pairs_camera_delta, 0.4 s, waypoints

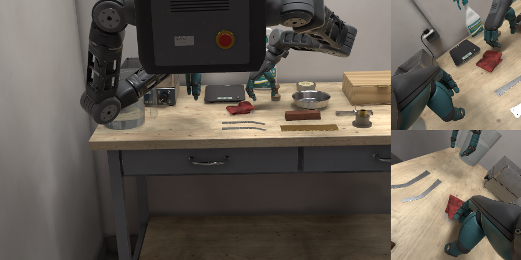R 264 -136 2147, 22 91 35, -98 20 8, 58, tips 15 10 125, 21 83 126, 4 83 125, -12 83 121. L 4 -130 2010, 5 94 35, -4 35 -93, 36, tips 15 -21 124, 21 -72 125, 4 -73 125, -13 -72 121. Base. Camera 1622, -4 -93 -36

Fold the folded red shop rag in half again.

R: position x=-6 y=-11 z=+15 rotation rx=-0.3 ry=-7.0 rz=+14.5 grip=-28 thumb thumb_x=+0 thumb_y=+14 thumb_z=+0 index index_x=+0 index_y=-16 index_z=+0 middle middle_x=+0 middle_y=-13 middle_z=+0 ring ring_x=+0 ring_y=-15 ring_z=+0 | L: position x=+0 y=+0 z=+0 grip=-1 thumb thumb_x=+0 thumb_y=+0 thumb_z=+0 middle middle_x=+0 middle_y=-1 middle_z=+0 ring ring_x=+0 ring_y=+0 ring_z=+0 | base forward=+0 left=+0 turn_left=+0.0
